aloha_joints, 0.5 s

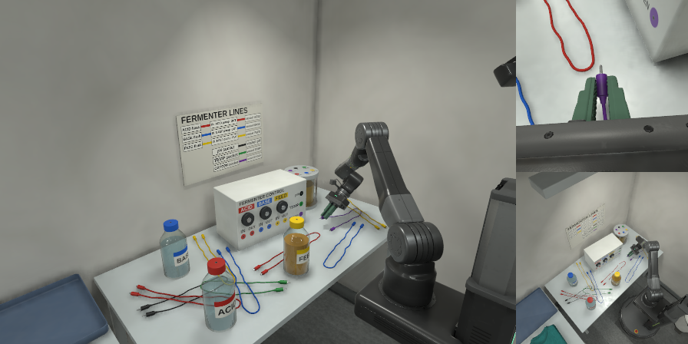R joints 37 61 62 44 81 -125, 555 -246 828, 20 71 -68, 95 -32 -5, 12. Torso joints 430. Base. Camera -231 882 1537, 70 -63 -33, -67 -74 -3
[0.653, 1.072, 1.088, 0.767, 1.417, -2.178, 0.11, 0.430, 0.000, 0.000, 0.000]

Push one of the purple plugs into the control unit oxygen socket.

[0.665, 0.986, 1.241, 0.903, 1.235, -2.028, 0.00, 0.430, 0.000, 0.000, 0.000]
